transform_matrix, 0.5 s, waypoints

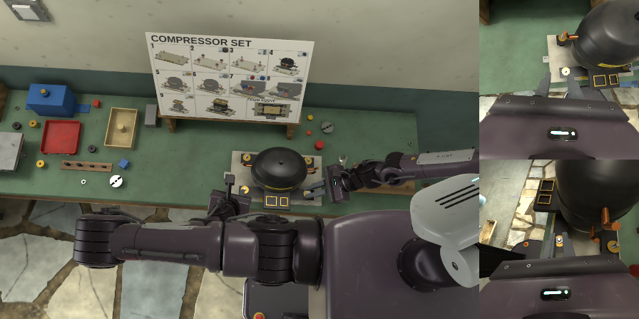R 322 73 59, -12 73 -67, 99 17 0, 12. L 291 305 130, 56 -10 -82, -17 -98 0, 32. Base. Camera -15 275 1339, 32 2 -95, 5 -100 0
right matrix: -0.117 0.985 -0.124 0.322 0.661 0.170 0.731 0.073 0.741 0.003 -0.671 0.059; gripper: 0.012
left matrix: 0.808 -0.173 0.563 0.291 -0.140 -0.985 -0.103 0.305 0.572 0.004 -0.820 0.130; gripper: 0.032
base: 0.000 0.000 0.000

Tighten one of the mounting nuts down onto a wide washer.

right matrix: 0.130 0.979 0.158 0.324 0.661 -0.204 0.722 0.074 0.739 0.010 -0.674 0.058; gripper: 0.010
left matrix: 0.809 -0.173 0.562 0.292 -0.140 -0.985 -0.103 0.305 0.572 0.004 -0.820 0.130
